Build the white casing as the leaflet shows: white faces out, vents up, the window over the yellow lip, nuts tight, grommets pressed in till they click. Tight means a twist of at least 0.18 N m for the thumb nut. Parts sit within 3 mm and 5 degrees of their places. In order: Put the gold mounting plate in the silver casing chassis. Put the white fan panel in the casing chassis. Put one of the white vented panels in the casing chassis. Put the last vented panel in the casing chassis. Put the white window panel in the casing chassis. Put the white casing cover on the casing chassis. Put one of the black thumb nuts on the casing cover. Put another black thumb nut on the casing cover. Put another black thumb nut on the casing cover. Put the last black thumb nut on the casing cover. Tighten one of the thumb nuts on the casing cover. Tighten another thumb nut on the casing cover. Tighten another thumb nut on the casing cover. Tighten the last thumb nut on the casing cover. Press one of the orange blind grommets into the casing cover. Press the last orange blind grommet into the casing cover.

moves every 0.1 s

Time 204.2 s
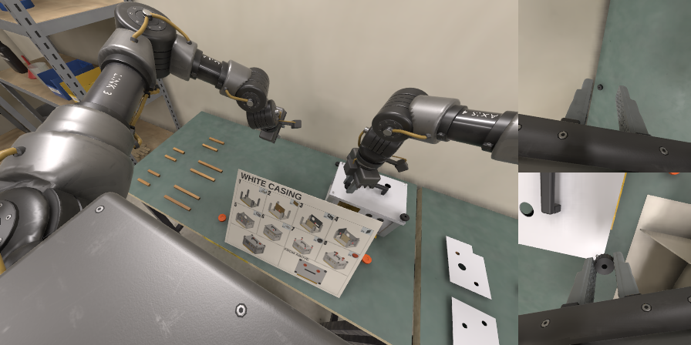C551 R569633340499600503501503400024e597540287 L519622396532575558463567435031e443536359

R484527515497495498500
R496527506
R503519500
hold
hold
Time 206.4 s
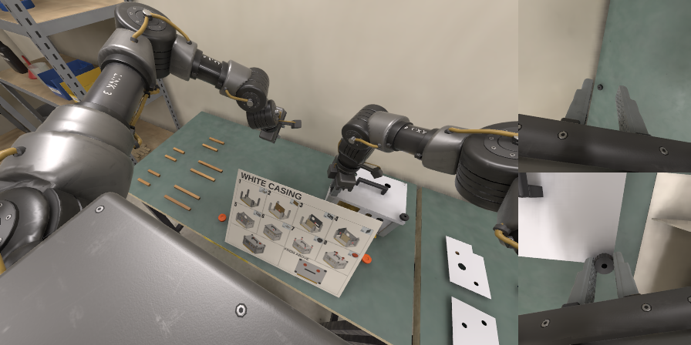C551 R565647345500600500477500403023e586553292 L519622396532575558463567435031e443536359

R499502500500558500500e502512498
R499501500500559500500e501507498
R499501500500559500500e500502499
R499501500500558500500e500501500
R499501500500558500500e499500499
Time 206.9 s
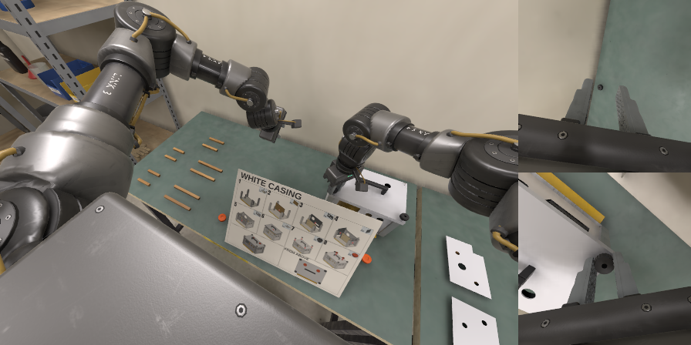C551 R565646345500600500405500468023e587555292 L519621396532575558463567435031e443535359

R499501500500557500500e499501500
R499501500500555500500
R499501500500536500500
hold
hold
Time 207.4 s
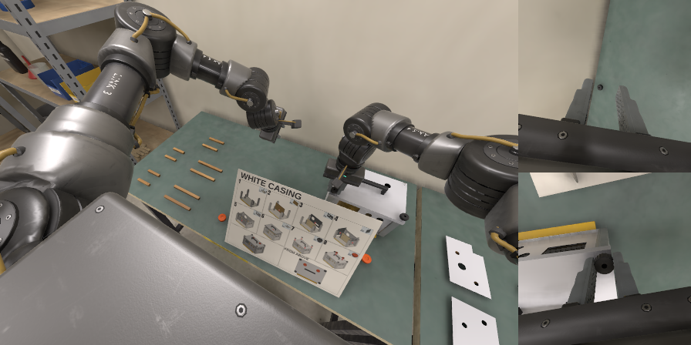C551 R565647345500600500408500538023e587557292 L519621396532575558463567435031e443536359

R498501500500500500500
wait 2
R500500500
hold
R500500500500500500500
hold
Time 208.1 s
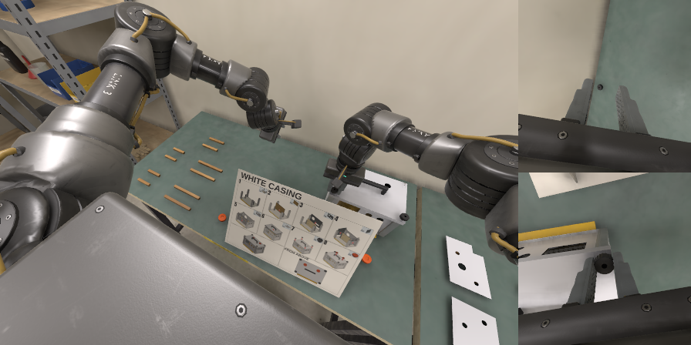C551 R565647345500600500408500539023e587558292 L519621396532575558463567435031e443535359

hold
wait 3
R500500500500500500510
R499500500500499500500
R498501500500499500512
hold
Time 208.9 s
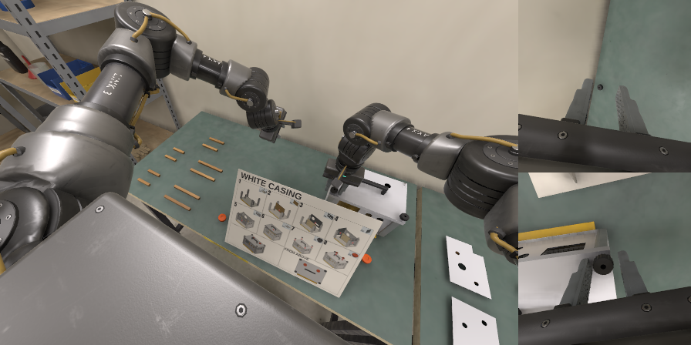C551 R565647345500600500408500538035e587558292 L519621396532575558463567435031e443535359

R500497499
R500486499e503487499
R501475500502499500500e509476499
R502469503508495498500e519470494
R503468504515491496500e530474488
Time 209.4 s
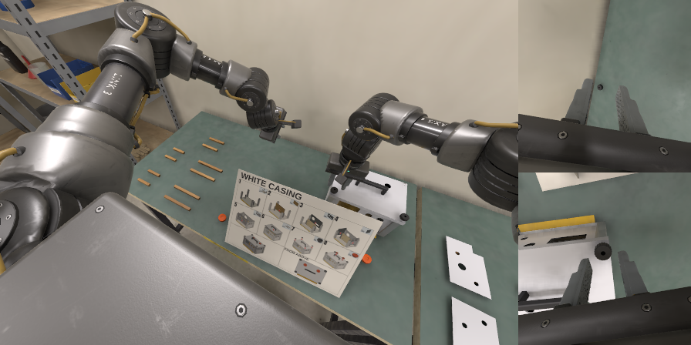C551 R565638345502600507406499534035e591550291 L519622396532575558463567435031e443536359

R504470507524486494500e540480482
R506472509530484493496e544483477
R508466510533485494500
R508460510532487495495
R506461508526492496500
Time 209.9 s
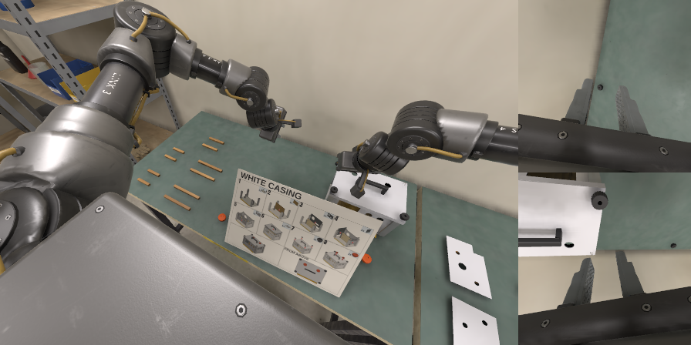C551 R568620350504583556401499510030e611541280 L519621396532575558463567435031e443535359

R505469506520495496500
R502482504511498498500
R501494502
hold
hold
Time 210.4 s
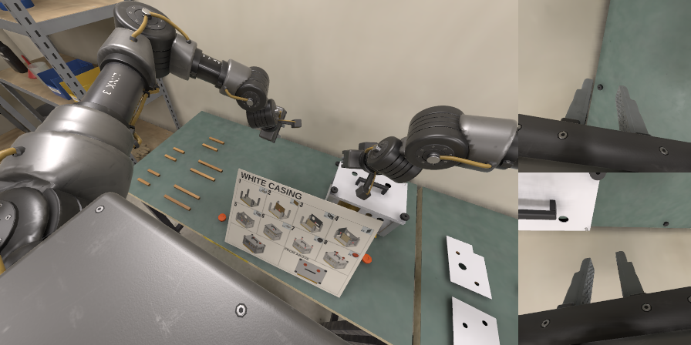C551 R569613351505574567400500507030e617539276 L519621396532575558463567435031e443535359

hold
hold
B500500499
B503500491
B508500478
L502500500 B513500462
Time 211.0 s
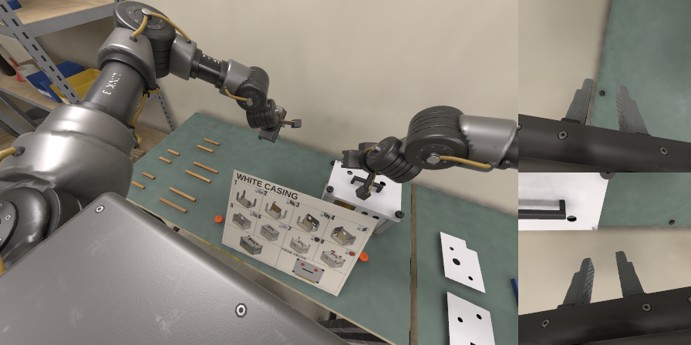C551 R570613352505574567400500507030e617539277 L519621396533574558463567435031e442535358

R505502501 L505501501 B517499448
B521499437
R504501499 L504500500 B524498430
L502500499 B525498426
B526498424
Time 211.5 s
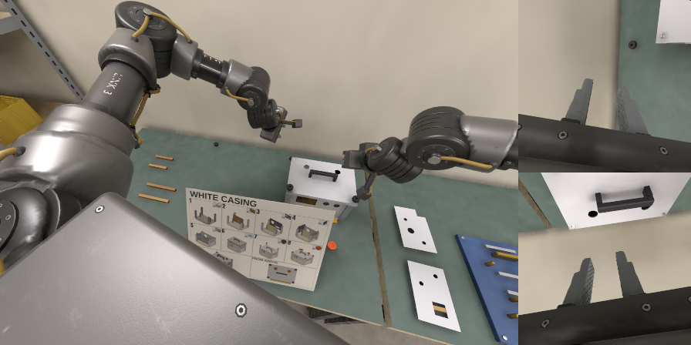C551 R570614351505575567400500507030e614539277 L519621396532575558463567435031e439535356

R500499499 B525498428
B523499433
B520499442
B516499452
L497498499 B511499466
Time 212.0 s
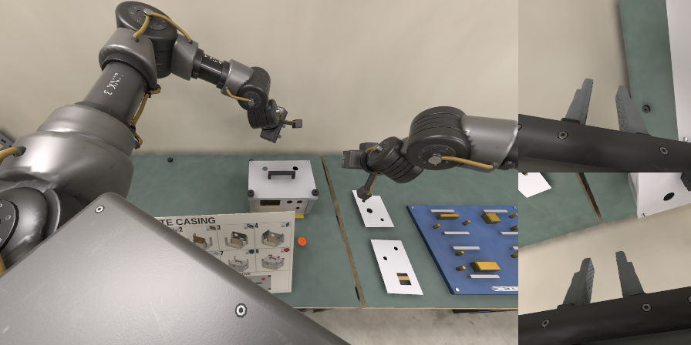C551 R570614351505575567400499507030e615539276 L519621396532575558463566435031e441535358

R497498499 B506500483
R496498499
R495498500 L495499499
hold
R500500500 L500500500
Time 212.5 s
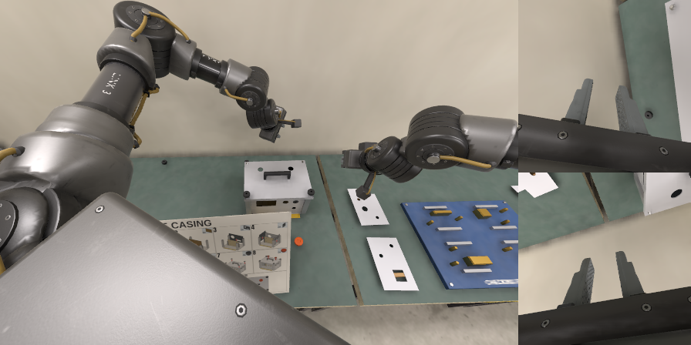C551 R570613351505574567400500507030e617539276 L519621396533575558463567435031e443535359

hold
hold
hold
hold
L497500501500499500500
